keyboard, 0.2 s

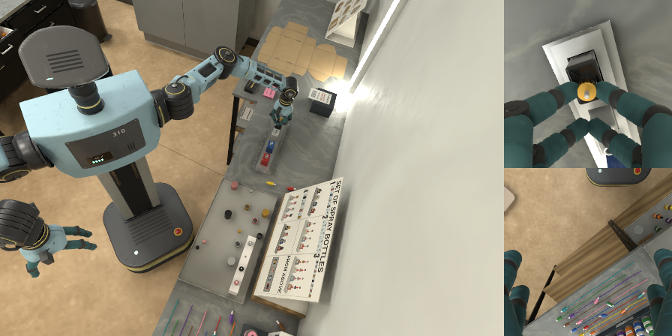R -369 799 190, 0 100 0, 85 0 52, 112, tips 19 -66 131, 19 66 131, -19 66 131, -19 -66 131. L 273 1112 920, 0 100 1, 78 0 -62, 11, tips 19 13 131, 19 -15 130, -19 -5 128, -19 7 128. Base. Camera 1198, 11 86 50, 99 -13 0

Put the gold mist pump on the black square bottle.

L> a4 w7 e24 x11 thumb -1 1 1
